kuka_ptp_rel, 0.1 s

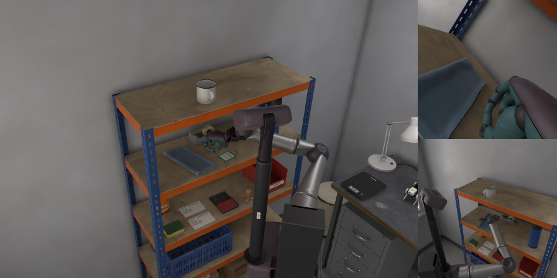R joints 10 70 112 100 -92 56 30, 389 446 389, 12 30 -94, 30 90 33, 0, tips 18 40 106, 20 50 107, 7 45 62, -10 43 56, -22 42 51. Torso joints 687. Camera -1062 102 1429, 81 19 -55, 23 -97 0

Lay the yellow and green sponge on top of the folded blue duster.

PTP_REL {A1 3.39, A2 -0.30, A3 2.60, A4 3.20, A5 1.22, A6 1.69, A7 3.49}
SET_ring({ring_x 0.1, ring_y -0.6, ring_z 1.7})
